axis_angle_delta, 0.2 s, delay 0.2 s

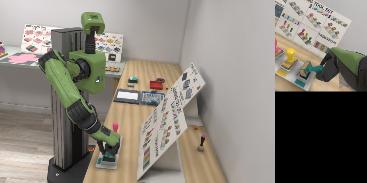R 545 -460 87, -6 13 -99, 89 46 0, 13, tips 16 27 124, 15 65 126, 6 44 66, -10 42 59. Base. Camera 975 -1087 675, -43 82 -39, 86 50 10

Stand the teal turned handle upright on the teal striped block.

position: -0.6 1.0 0.9; rotation: 0.88 0.44 0.17 2.8; gripper: 0.0; thumb: 0.1 0.7 -0.2; index: 0.1 -0.7 -0.1; middle: 0.0 0.0 0.0; ring: 0.0 0.0 0.0
base: 0.0 0.0 0.0
